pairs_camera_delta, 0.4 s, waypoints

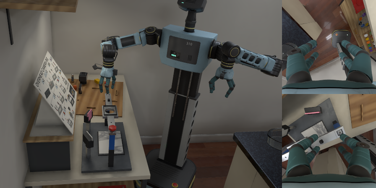R -191 -32 1513, -10 89 45, 29 -41 87, 53, tips 18 -34 131, 19 35 131, -19 34 131, -19 -34 131. L 401 -13 1360, -9 88 46, -89 -29 37, 60, tips 19 38 131, 19 -38 131, -19 -37 131, -19 38 131. Base. Camera 978, 9 -88 -46

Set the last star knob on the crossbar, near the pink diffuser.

R: position x=-53 y=-71 z=+154 rotation rx=+1.6 ry=-6.5 rz=-3.8 grip=-1 thumb thumb_x=+0 thumb_y=+0 thumb_z=+0 index index_x=+0 index_y=+0 index_z=+0 middle middle_x=+0 middle_y=+0 middle_z=+0 ring ring_x=+0 ring_y=+0 ring_z=+0 | L: position x=+0 y=+0 z=+0 rotation rx=-0.1 ry=+0.0 rz=+0.0 grip=+1 thumb thumb_x=+0 thumb_y=+0 thumb_z=+0 index index_x=+0 index_y=+1 index_z=+0 middle middle_x=+0 middle_y=+0 middle_z=+0 ring ring_x=+0 ring_y=+0 ring_z=+0 | base forward=+0 left=+0 turn_left=+0.0
